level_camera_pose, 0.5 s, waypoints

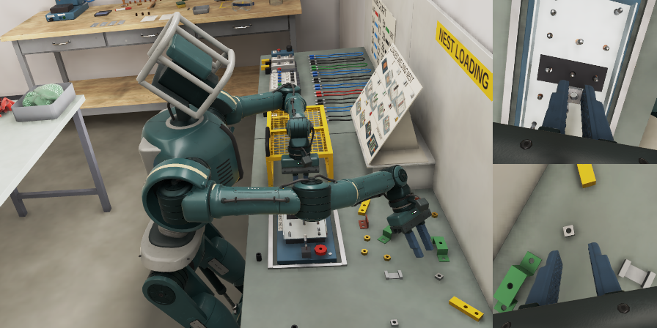R 377 912 966, 32 83 -45, -81 -1 -59, 31. L 78 868 1209, -2 98 -20, -100 -1 7, 15. Base. Camera 986, -6 52 85, 99 11 0
R594728491532583455419499441031 L520717552498598480400499507015 B500500500

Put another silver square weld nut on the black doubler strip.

R601736486533582454418500442031 L519727550498598480400499507000
